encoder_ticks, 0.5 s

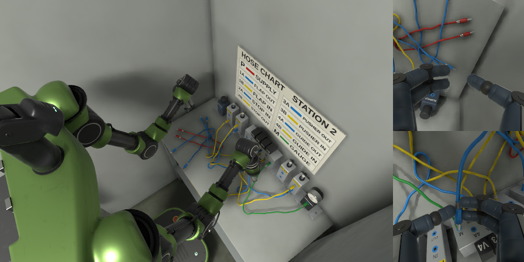R joints -19 21 82 -24 -111 -62, 590 -57 129, 17 26 -95, 21 93 29, 6, tips 0 -12 128, 12 10 130, -12 11 130. L joints 14 17 101 -44 -112 -108, 514 400 207, 0 0 -100, -26 97 0, 24, tips 0 21 130, 12 -20 131, -12 -20 131. Torso joints 732. Base. Camera 212 -380 1277, 22 48 -85, 83 -54 -10
1826,2291,2986,1779,791,1344,6,0,-12,128,12,10,130,-12,11,130,2205,2236,3202,1551,776,821,24,0,21,130,12,-20,131,-12,-20,131,732,0,0,2048

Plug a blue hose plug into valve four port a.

1862,2384,2810,1838,883,1236,0,0,-6,125,12,5,128,-12,5,128,2205,2236,3203,1551,776,820,24,0,21,129,12,-19,131,-12,-20,131,732,0,0,2048
